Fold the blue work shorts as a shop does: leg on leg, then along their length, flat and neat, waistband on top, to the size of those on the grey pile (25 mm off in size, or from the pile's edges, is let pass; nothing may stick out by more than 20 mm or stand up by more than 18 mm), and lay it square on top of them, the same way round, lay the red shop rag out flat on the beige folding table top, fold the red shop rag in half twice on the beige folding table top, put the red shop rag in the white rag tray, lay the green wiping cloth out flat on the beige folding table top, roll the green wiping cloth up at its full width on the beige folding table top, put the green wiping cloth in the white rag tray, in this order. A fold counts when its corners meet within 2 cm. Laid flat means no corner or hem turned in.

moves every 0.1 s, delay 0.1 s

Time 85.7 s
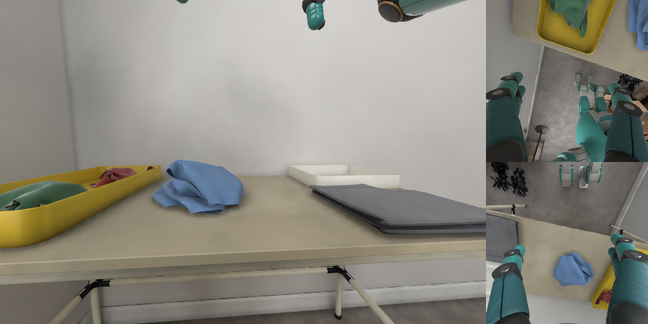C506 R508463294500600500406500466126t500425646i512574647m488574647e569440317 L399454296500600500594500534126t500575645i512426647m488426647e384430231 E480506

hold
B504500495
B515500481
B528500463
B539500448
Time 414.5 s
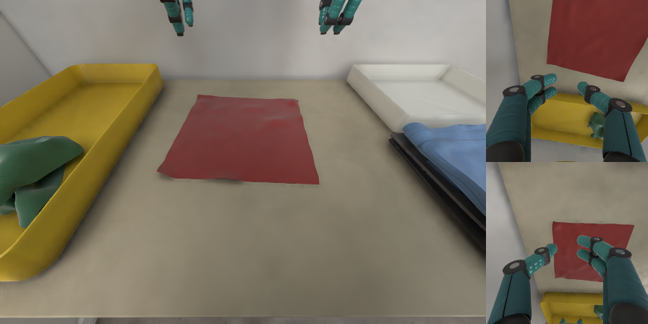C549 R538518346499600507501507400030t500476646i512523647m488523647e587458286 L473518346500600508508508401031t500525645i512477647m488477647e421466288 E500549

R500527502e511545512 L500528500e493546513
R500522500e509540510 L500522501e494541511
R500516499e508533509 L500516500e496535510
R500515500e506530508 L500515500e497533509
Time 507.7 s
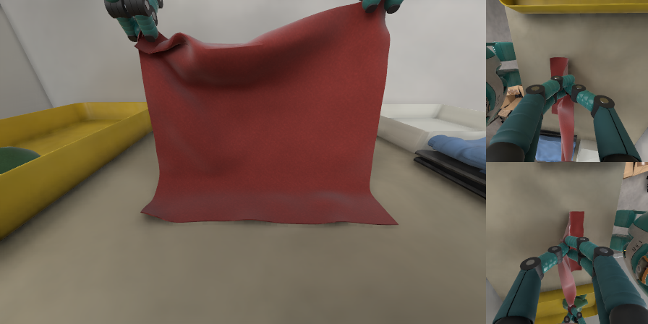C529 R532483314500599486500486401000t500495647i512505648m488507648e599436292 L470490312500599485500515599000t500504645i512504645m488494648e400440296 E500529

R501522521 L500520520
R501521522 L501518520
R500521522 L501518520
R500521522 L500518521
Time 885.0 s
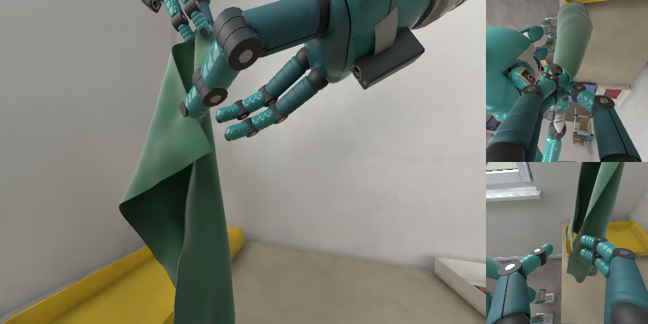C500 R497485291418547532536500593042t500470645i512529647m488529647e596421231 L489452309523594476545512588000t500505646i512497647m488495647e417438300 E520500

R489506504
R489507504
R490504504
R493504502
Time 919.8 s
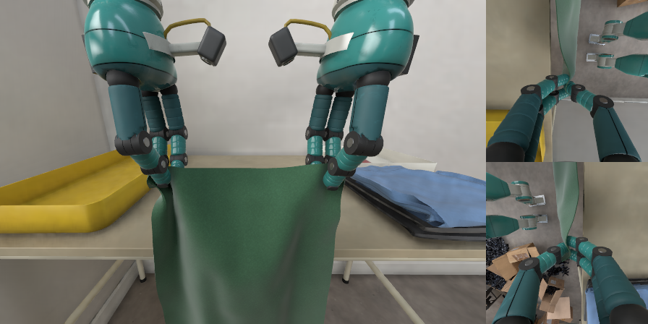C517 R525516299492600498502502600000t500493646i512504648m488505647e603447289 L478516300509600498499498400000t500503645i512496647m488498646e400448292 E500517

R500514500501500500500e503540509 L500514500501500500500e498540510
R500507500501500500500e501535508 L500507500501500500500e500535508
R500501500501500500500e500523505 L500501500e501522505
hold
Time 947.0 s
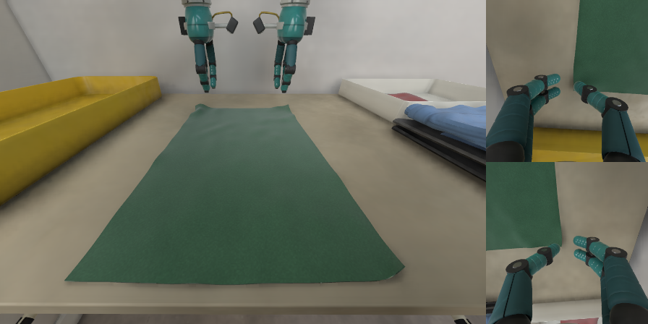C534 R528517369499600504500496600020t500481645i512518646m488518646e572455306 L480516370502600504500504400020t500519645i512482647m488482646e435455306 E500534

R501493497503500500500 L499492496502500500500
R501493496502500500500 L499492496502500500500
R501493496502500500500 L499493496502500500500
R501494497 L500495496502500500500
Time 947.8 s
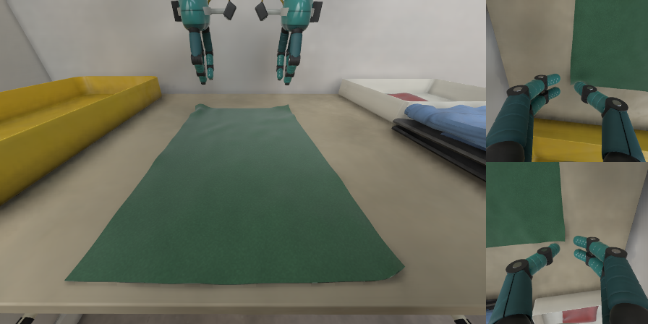C534 R529512366499599511501489599020t500481645i512518646m488518646e579452304 L479511367502599510500510401020t500519645i512482647m488482646e428452305 E500534

hold
B497500500
B488500500
B476500500
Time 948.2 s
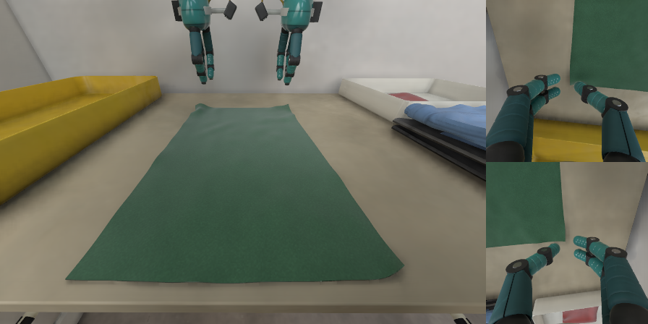C534 R529512366499599510501490599020t500481645i512518646m488518646e579452304 L479511366502599510500510400020t500519645i512482647m488482646e428452305 E500534

B464501500
B454501500
B446501500
B440501500
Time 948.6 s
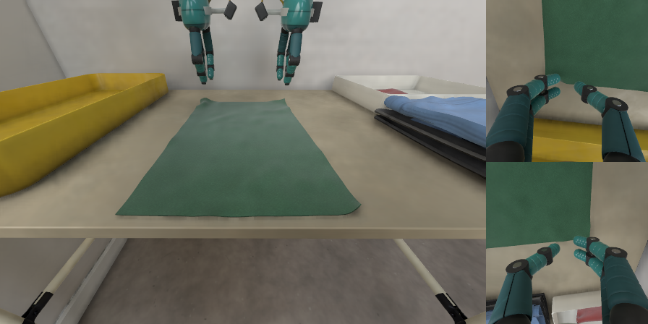C534 R525515363499599510501490599020t500481645i512518646m488518646e575455303 L475514363502599510500510400020t500519645i512482647m488482646e424455305 E500534

B438501500
B438501500
B440501500
B444501499
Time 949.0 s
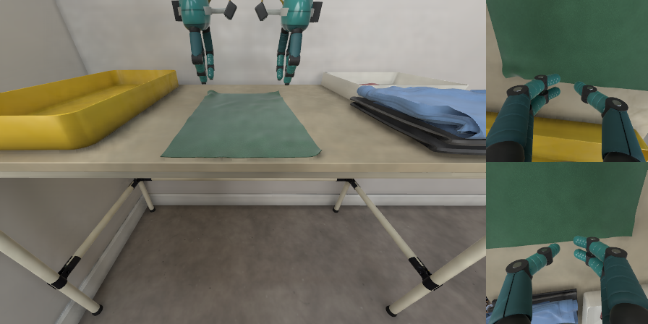C535 R525517364499599510500490599020t500481645i512518646m488518646e576457306 L475516364502599510500510401020t500519645i512482647m488482646e425457306 E500534

B452501499
B462501500
B472501500
B484500500
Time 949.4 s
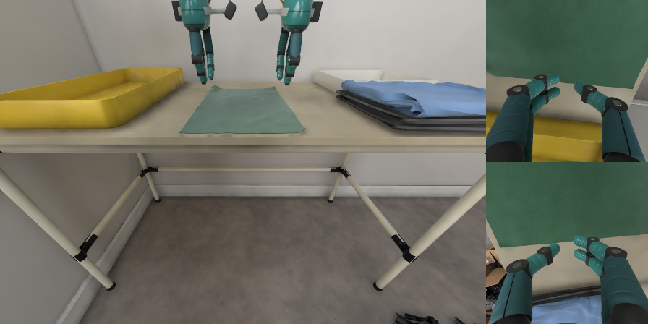C534 R529514365499599511500489599020t500481645i512518646m488518646e580455305 L480514364502599510501510401020t500519645i512482647m488482646e430455305 E500534

hold
hold
hold
hold
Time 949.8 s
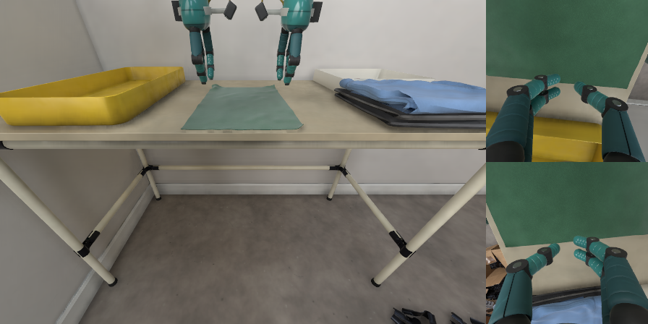C534 R523514363499599510499490599020t500481645i512518646m488518646e574455301 L473514362502599510501510401020t500519645i512482647m488482646e423455300 E500534

hold
hold
hold
R501499499500497499500t500497500i500504500m500503500 L499499499500503501500t500503500i500497500m500497500
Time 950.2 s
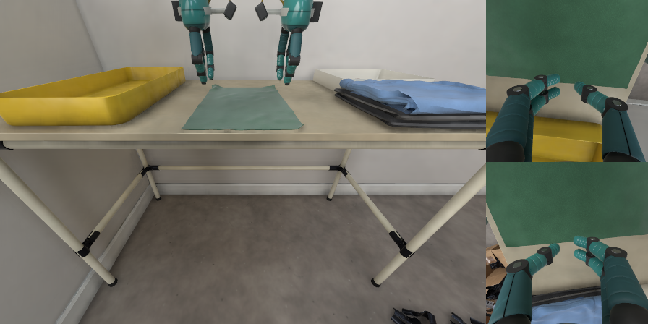C534 R523514362499599510499490599020t500481645i512518646m488518646e574455301 L473514362502599510501510401020t500519645i512482647m488482646e423455300 E500534

R502498497501493499500t500490500i500510500m500510500 L498498497501507501500t500510500i500490500m500490500
R502497496502489498500 L497497496502511502500
R502498495502487498500 L496497494502513502500
R503497494502485497500 L495497493502515503500
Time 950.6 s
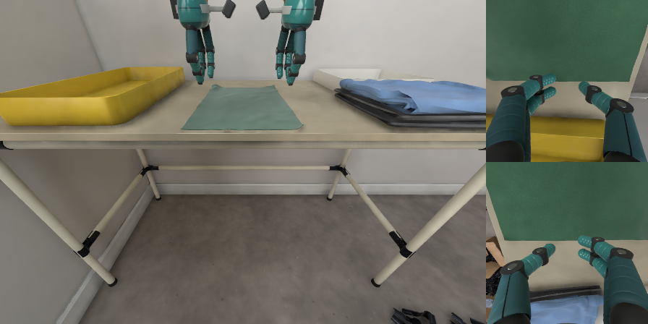C534 R523513361500599512486488598037t500472645i512526646m488526646e576454301 L472513361501599512488512401037t500528645i512474647m488474647e421454300 E500534

R503497493502484497500 L496498493502517503500
R503497493502483497500 L496498493502517503500
R503497493502483497500 L496497494502517503500
R502497494502483497500 L496497494502516503500
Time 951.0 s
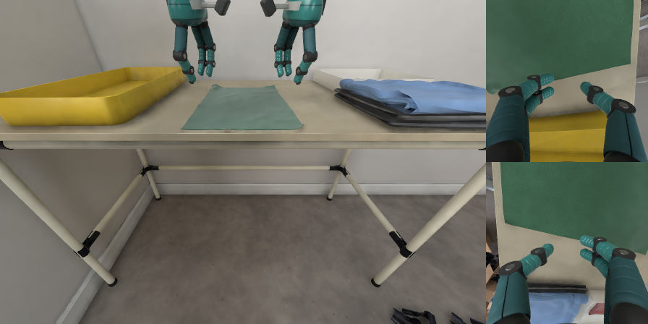C534 R525512358501599516462486591040t500471645i512527646m488528646e580453299 L470512358500599515463514408040t500529645i512472647m488472647e416454298 E500534

R502497494502483497500 L497498494502516503500
R501498494502484497500e507495497 L497499494502517503500e491495497
R501499494502484497500 L497499494502517503500
R501499494502483497500 L499498494502517503500
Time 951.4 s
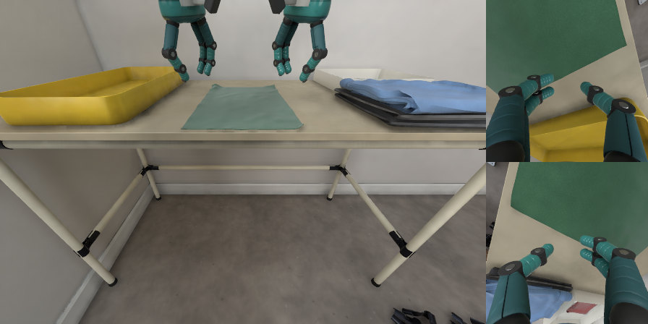C535 R529514361501598519441485580040t500471645i512528646m488528646e585455302 L472514362500598519438515423040t500529645i512472647m488472647e414455305 E500534

R501499494502483496500 L500499494502517503500
R500500495502484496500 L500500495502516504500
R499500495502484496500 L499500495502516505500
R500500495501483495500 L500500495502516505500
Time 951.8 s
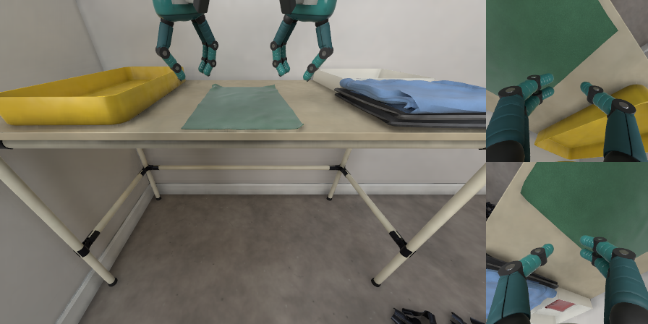C535 R529514358501597523422487561040t500471645i512528646m488528646e588454301 L472513360500598522420513441040t500529645i512472647m488472647e411454304 E500534

R501500495501483495500 L500500495502517505500
R500500495502484495500 L500500495501517505500
R500500495502484495500e503495498 L500501495501516504500
R500500496502484496500 L501500495502516504500
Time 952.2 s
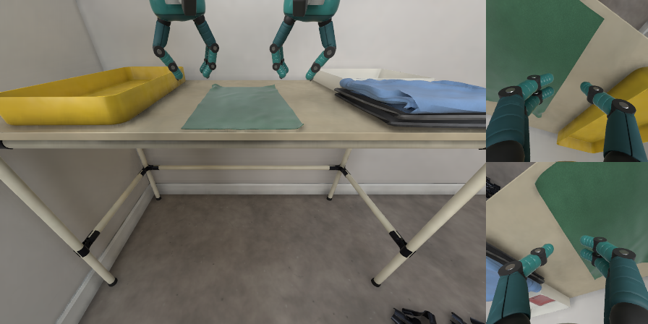C535 R529514356503597526408492539040t500471645i512528646m488528646e590454300 L472513358498597525407508464040t500529645i512472647m488472647e410454303 E500534

R500500496502484496500 L500500495502516505500
R500501495501483495500 L500501495502516505500
R500500495502483495500 L500500496502517505500e496495498
R500500495502484495500 L500500496502517504500
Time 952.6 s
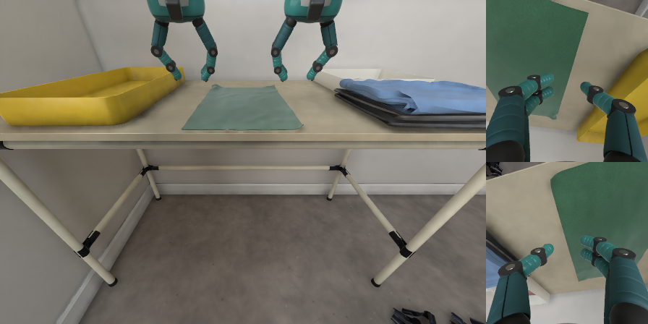C534 R526511349502596529401498512040t500471645i512528646m488528646e589450295 L469511349498596529401502486040t500529645i512472647m488472647e406450294 E500534

R501500495502484495500e504495497 L500500495502516504500
R500499496502484495500 L500499496502516505500
R499501496501484496500 L500501495501516505500
R500503495501483495500 L500503495501516505500
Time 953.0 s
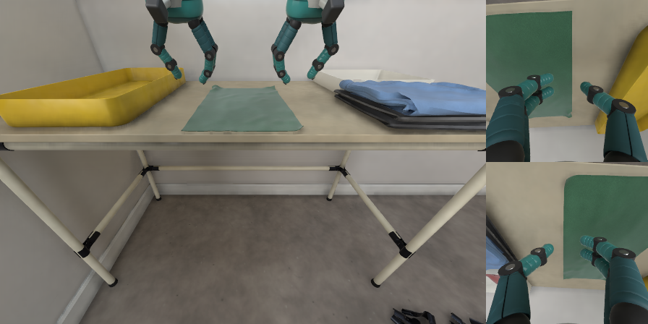C534 R526511347501595533401506487040t500471645i512528646m488528646e591449294 L469511347498595532401494512040t500529645i512472647m488472647e404448293 E500534

R500500496502483495500 L500500496502517505500
R499500495502484495500 L500499496502516506500
R499500495502485494500 L501500496503515506500
R498500496503485493500 L502500496503515507500
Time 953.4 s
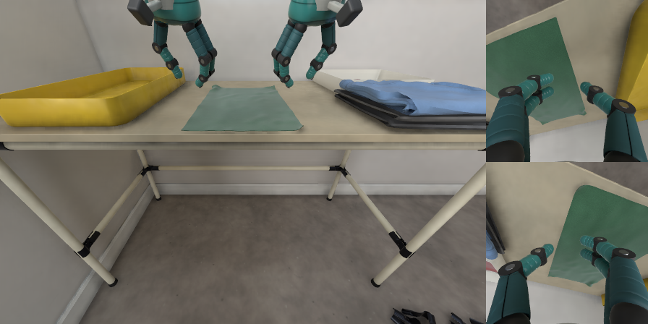C534 R526511345500594535408514463040t500471645i512528646m488528646e593449293 L469511345499594535408485536040t500529645i512472647m488472647e403448292 E500534

R497501496503485492500 L502501496503515507500
R496501496503485492500 L504501496503516507500
R495502497503485493500 L504502496503516508500
R495502497503485493500 L505502497503515508500
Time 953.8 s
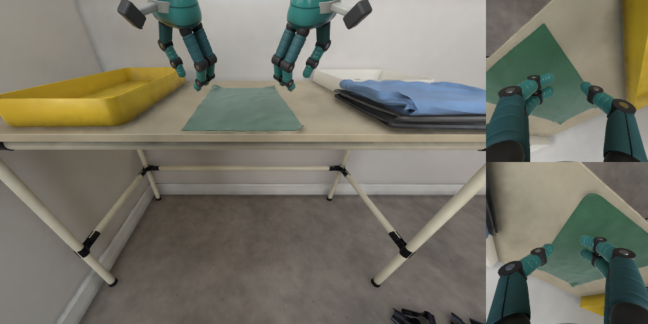C534 R525512343502592540422526444040t500471645i512528646m488528646e592448294 L470511343497592540421474555040t500529645i512472647m488472647e403448292 E500534

R495502496503485493500e496495501 L506502497503515507500
R493502496503484492500 L506502497503515507500
R493503496503485492500 L505503496503515507500
R493504496503485493500 L506505496503515507500
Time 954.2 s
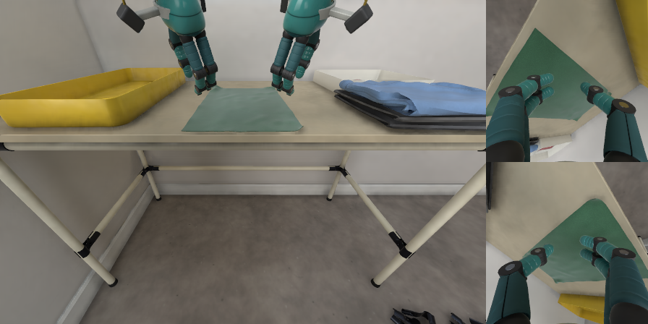C534 R522513342502589545441538429040t500471645i512528646m488528646e591447294 L473513342497589545440463570040t500529645i512472647m488472647e404447293 E500534

R493504496503485493500 L507504497503515508500
R492504496503485493500 L507505496503515508500
R492503496503485493500 L507505496503515507500
R493504496503485492500 L506505496503515507500
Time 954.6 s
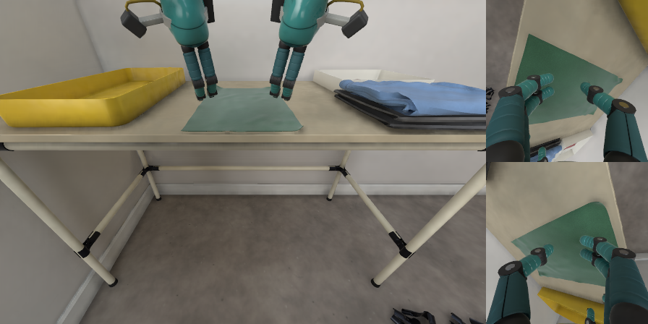C534 R519515340501587550463546419040t500471645i512528646m488528646e589447295 L476515340497587549462453580040t500529645i512472647m488472647e406447293 E500534

R493506496503485492500 L506505495503515507500
R493509496503487493500 L506508495504513507500
R493512496504489494500 L506511495504511506500e507501503
R493516496504491495500 L506516495503509506500
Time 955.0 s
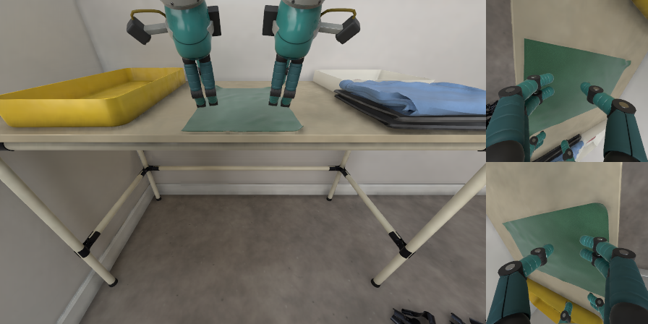C534 R516518339500584554487554417040t500471645i512528646m488528646e586447296 L479518338499584554485446583040t500529645i512472647m488472647e408448294 E500534

R494518496503493495500 L506518496503507505500
R494516497503494496500e491505504 L505517496503506504500
R496512498502496497500 L503512497503504502500
R498506499501498499500 L502506498501502501500
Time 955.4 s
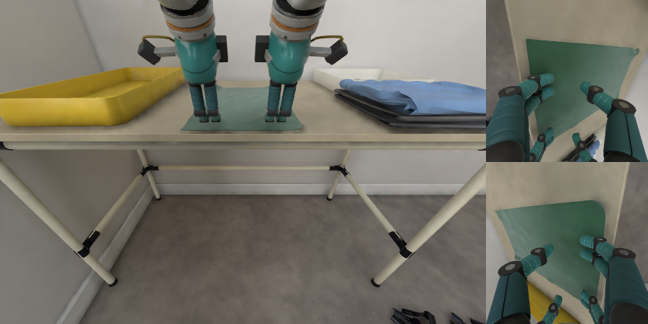C534 R513524337499581558499558419040t500471645i512528646m488528646e583450298 L481524337499581558498442581040t500529645i512472647m488472647e411450296 E500534

hold
R500500500
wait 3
L500500501
hold
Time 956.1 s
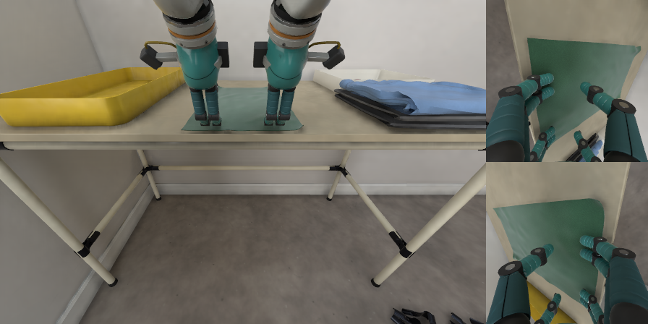C534 R512525337499581559500559419040t500471645i512528646m488528646e582451298 L481525336499581558499442581040t500529645i512472647m488472647e412451296 E500534

hold
hold
E500491
E500469
E500442
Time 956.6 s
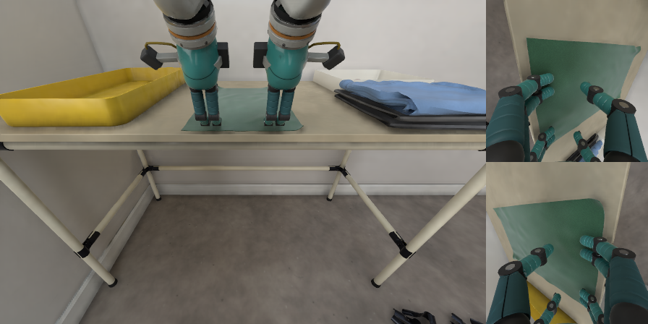C534 R512525337499581558500558419040t500471645i512528646m488528646e582451298 L481525337499581558499442581040t500529645i512472647m488472647e412451296 E500534

E500426
E500432
E500456
hold
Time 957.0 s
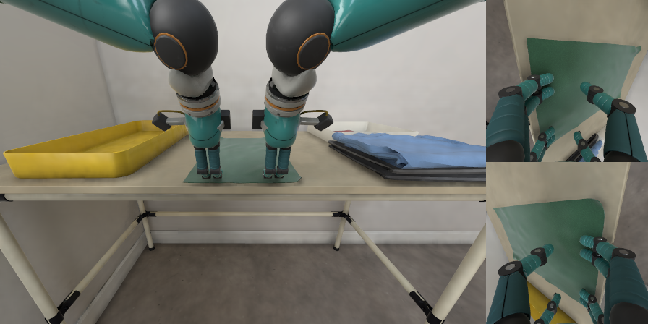C521 R512535338500581559499559419040t500471645i512528646m488528646e581460298 L481535338500581558500442581040t500529645i512472647m488472647e411461298 E500519

hold
hold
hold
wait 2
R502500500
